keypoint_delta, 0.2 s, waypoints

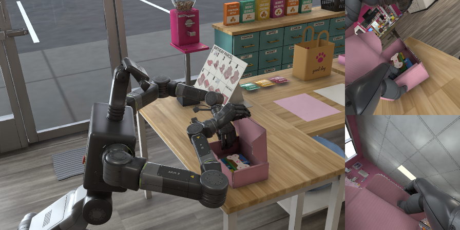R 256 721 1417, 89 33 32, 31 -95 12, 0, tips 15 39 124, 23 52 124, 4 52 126, -12 53 122, -27 57 110. L 180 934 1520, 3 100 -9, -32 10 94, 4, tips 15 -41 124, 21 -60 124, 4 -60 124, -13 -60 121, -28 -60 109. Base. Camera 1738, -2 45 89, 100 5 0

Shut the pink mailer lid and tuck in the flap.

R498514500505489501503488500t505533483i497486493m501488493r501493497l503495498 L500499499502500496499501505t503479491i499510496m501507496r500501499l501502499 B500500500
